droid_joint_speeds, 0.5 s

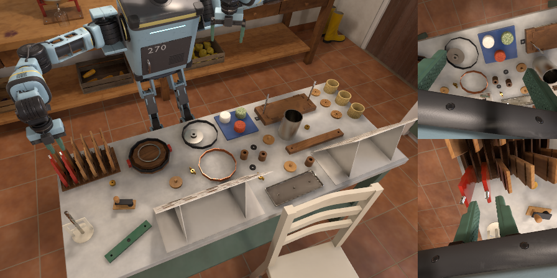R joints 123 71 -100 71 93 -94 2, 489 -585 234, 1 0 -100, 2 100 0, 24. L joints 143 44 -83 113 -56 106 -134, 361 187 429, 0 0 -100, 50 87 0, 110. Torso joints 457. Base. Camera 1301 -382 1094, -56 30 -78, 44 90 3

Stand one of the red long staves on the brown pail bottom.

[-0.21, 0.03, -0.02, 0.05, -0.01, 0.22, 0.02, 0.78, 0.00, 0.00, 0.00, 0.00, 0.00, 0.00, 0.00, 0.00, 0.000, 0.000, 0.000, 0.000]
